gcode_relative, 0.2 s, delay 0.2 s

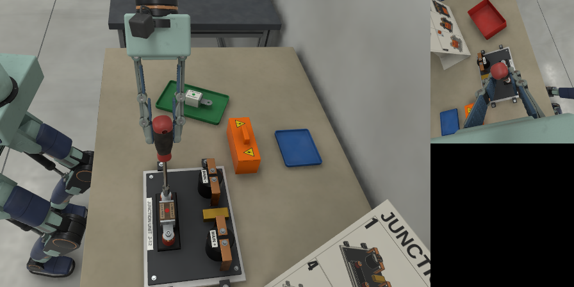R 504 -248 250, 7 -52 -85, -99 -14 0, 33. Camera 555 -620 674, 7 63 -77, 100 0 9

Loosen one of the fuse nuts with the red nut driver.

G91 G1 X0.0 Y-0.6 Z-1.3 A0.0 B0.0 C0.0 S0.5
